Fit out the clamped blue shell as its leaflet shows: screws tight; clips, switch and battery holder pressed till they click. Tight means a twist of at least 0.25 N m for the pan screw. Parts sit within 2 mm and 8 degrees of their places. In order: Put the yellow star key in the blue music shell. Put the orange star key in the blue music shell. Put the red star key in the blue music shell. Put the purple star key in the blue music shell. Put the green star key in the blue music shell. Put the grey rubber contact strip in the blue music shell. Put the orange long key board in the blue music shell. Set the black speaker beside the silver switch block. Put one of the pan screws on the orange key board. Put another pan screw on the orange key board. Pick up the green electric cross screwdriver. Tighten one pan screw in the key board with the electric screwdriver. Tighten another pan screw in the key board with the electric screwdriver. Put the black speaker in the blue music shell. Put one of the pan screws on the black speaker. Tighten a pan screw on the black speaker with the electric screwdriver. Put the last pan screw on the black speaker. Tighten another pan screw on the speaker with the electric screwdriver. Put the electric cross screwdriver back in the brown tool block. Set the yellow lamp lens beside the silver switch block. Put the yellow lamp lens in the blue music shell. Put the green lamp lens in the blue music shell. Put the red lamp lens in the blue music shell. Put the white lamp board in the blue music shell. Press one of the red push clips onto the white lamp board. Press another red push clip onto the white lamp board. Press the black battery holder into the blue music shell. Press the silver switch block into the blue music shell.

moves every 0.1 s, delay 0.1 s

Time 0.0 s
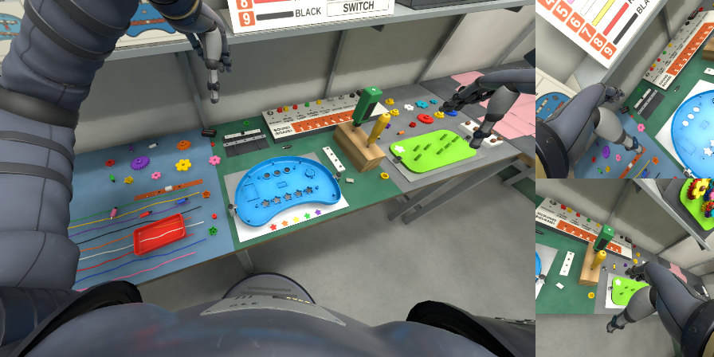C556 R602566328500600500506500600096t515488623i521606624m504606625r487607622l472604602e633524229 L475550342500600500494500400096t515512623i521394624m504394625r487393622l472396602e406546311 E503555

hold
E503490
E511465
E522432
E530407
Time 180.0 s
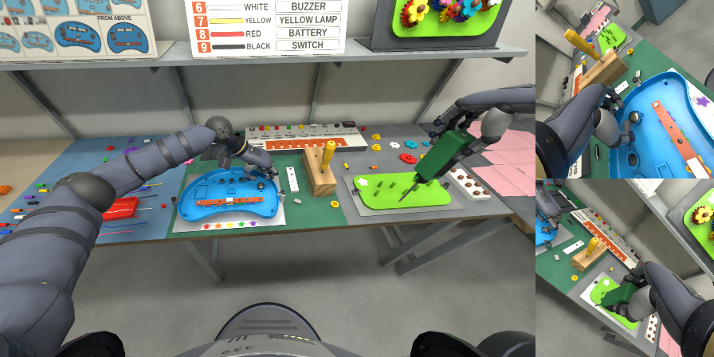C549 R589560320500600499478501597035t516521624i521571625m503571625r487571621l472567609e637549240 L493620350500600501400500492013t517473607i517432608m506457574r490460566l479461560e406577303 E500549

L509495506500491499500i500505500
L514498509500488499500i500503500
L518500510500486498500
L519501511501484498500t500499500
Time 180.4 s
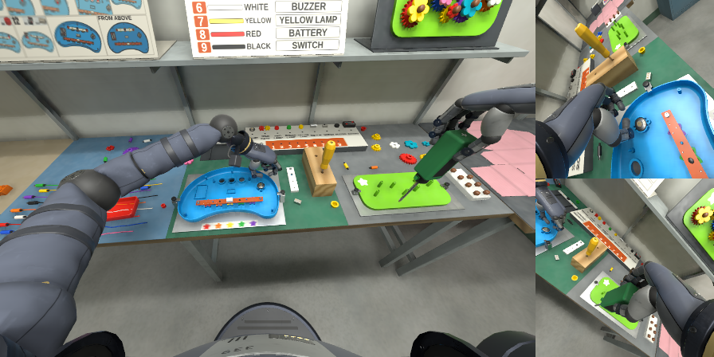C549 R589560320500600499478501597035t516521624i521571625m503571625r487571621l472567609e637549240 L498619353501600501402501479007t517469607i518437608m506457574r490460566l479461560e408577304 E500549

Rt502543482 L520502512501484499500t500500499i500503499m500500499r500500499l500500499
L520503513501484499500t500499500i500501500m500499500r499500500l501500500e515498507
L521504514501483498500t500499499i500502499m500500499r500500499l500500499e516498507
L521505514501483498500t500499500i500499500m500500501r500500501l500500501
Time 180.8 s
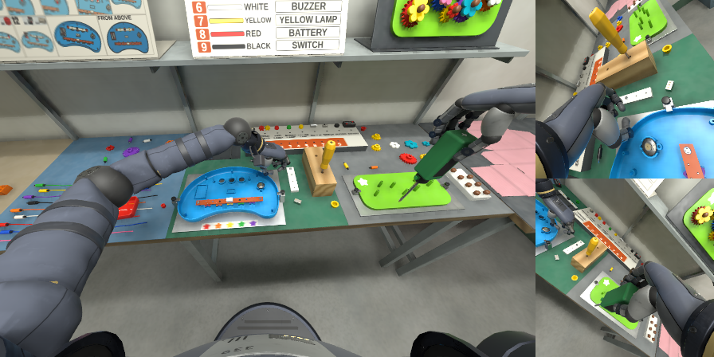C549 R589559320500600499478501597035t516521624i521571625m503571625r487571621l472567609e637549240 L508620359503600502412504453005t517468606i518439608m506456574r490460566l479461559e416576308 E500549

L521505512501484498500
L520507510501484499500
L519509510502483499500
L519511511502483499500
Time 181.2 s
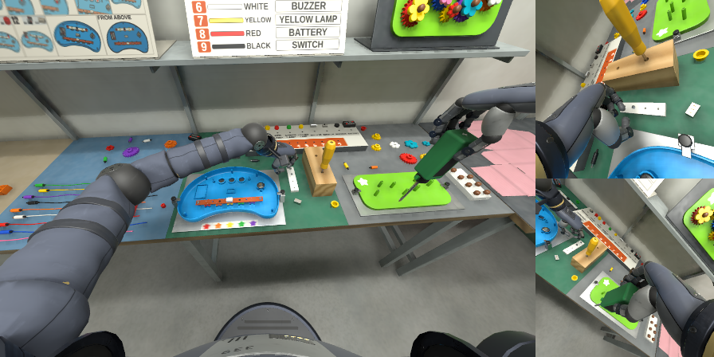C549 R589559320500600499478501597035t516521624i521571625m503571625r487571621l472567609e637549240 L516623364504600504426506433005t517467606i518438608m506457574r490460566l478461560e425578310 E500549

L515514509502485499500l500500499
L510515506501487499500
L504514503501491499500
L500511501501494499500
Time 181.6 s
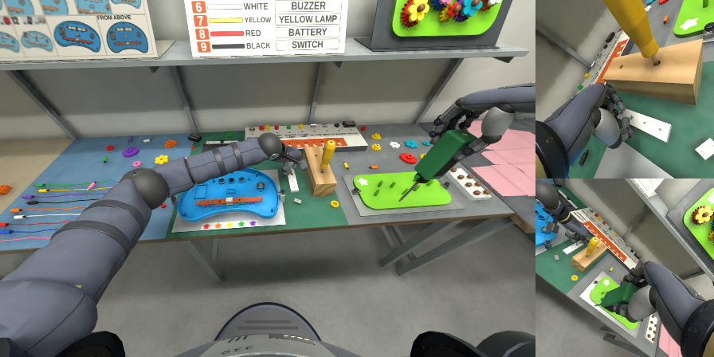C549 R589559320500600499478501597035t516521624i521571625m503571625r487571621l472567609e637549240 L521628367505600506439508421005t517467606i518438608m506457574r490460566l478461559e431582310 E500549

L500509499
L500507499
Rt501543482
hold
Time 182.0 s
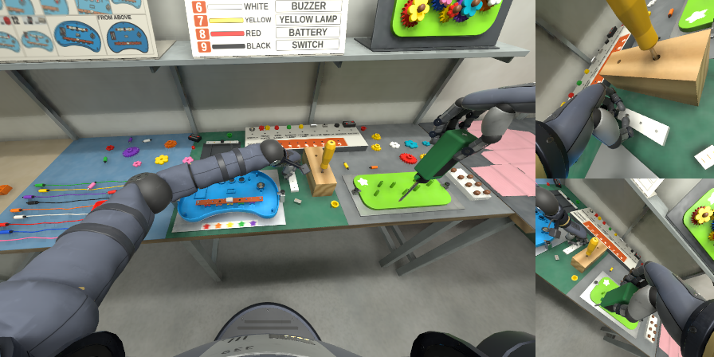C549 R589559320500600499478501597035t516521624i521571625m503571625r487571621l472567609e637549240 L521632367505600507442509419005t517467606i518438608m506457574r490460566l478461559e432584309 E500549

hold
hold
hold
hold
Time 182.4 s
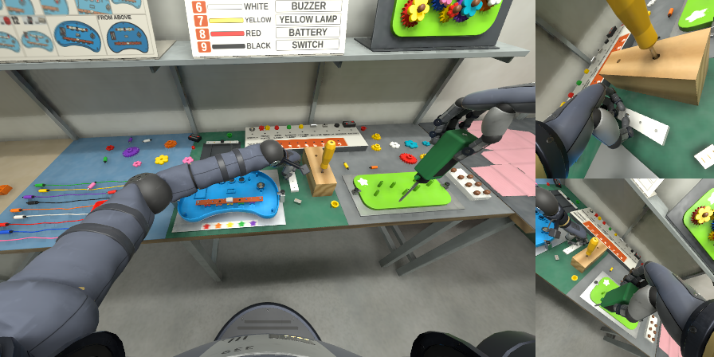C549 R589559320500600499478501597035t515521624i521571625m503571625r487571621l472567609e637549240 L521632367505600507442509419005t517467606i518438608m506457574r490460566l478461559e432584309 E500549

L500500499
L501499498
L501499498500499501500
hold
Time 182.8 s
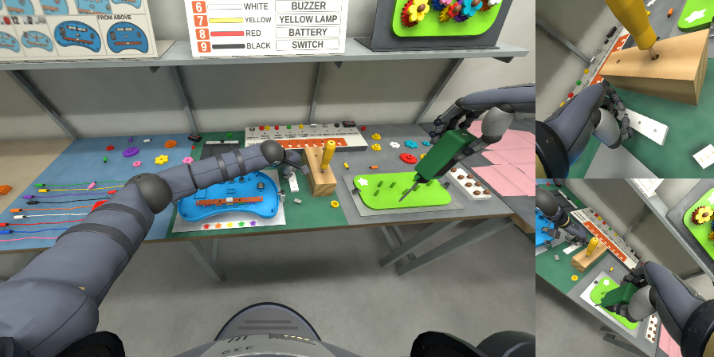C549 R589559320500600499478501597035t515521624i521571625m503571625r487571621l472567609e637549240 L522632367505600507442509419005t517467606i518438608m506457574r490460566l478461559e432585309 E500549

L500500499500500500500
hold
L499500500
hold
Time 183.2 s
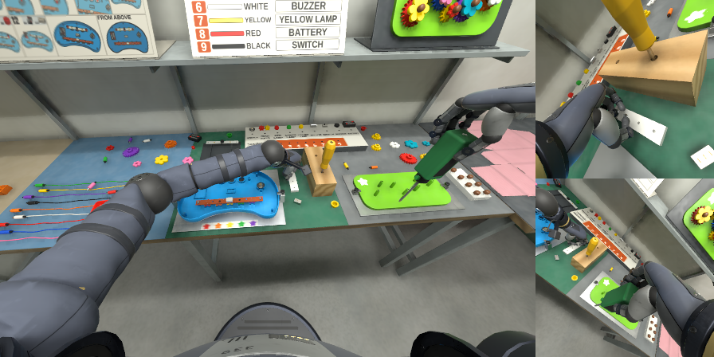C549 R589559320500600499478501597035t515521624i521571625m503571625r487571621l472567609e637549240 L522632367505600507442508419005t517467606i518438608m506457574r490460566l478461559e432585309 E500549

hold
hold
Lt500496500i500505500
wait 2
Lt500498500i500505500
